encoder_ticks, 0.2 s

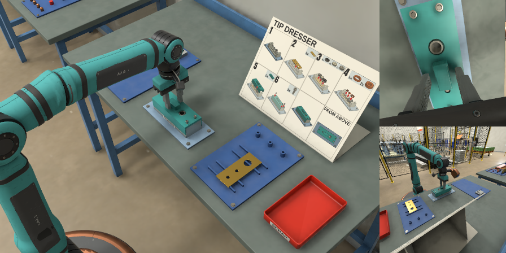R joints 11 -2 105 0 77 -80, 624 -108 81, 0 0 -100, -94 35 0, 41. Camera -177 -740 1018, 56 40 -72, 52 -85 -7
2171,2026,3241,2046,2921,1135,41

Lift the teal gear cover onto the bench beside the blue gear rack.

2171,2027,3247,2046,2914,1135,41
